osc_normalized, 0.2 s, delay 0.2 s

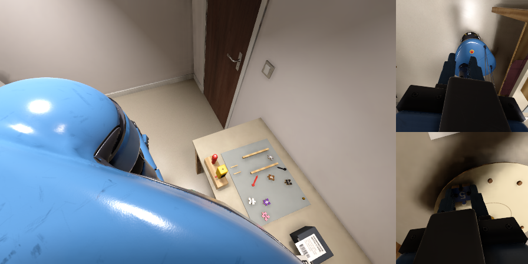R 57 -738 48, 0 0 -100, 64 77 0, 32. L 219 471 188, 0 0 -100, 64 -77 0, 26. Base. Camera 88 35 930, 45 27 -85, 52 -86 0

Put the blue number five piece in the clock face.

[0.000, 0.000, -0.007, 0.000, 0.000, 0.000, 0.54, 0.000, 0.000, 0.000, 0.000, 0.000, 0.000, 0.45, 0.000, 0.000, 0.000]
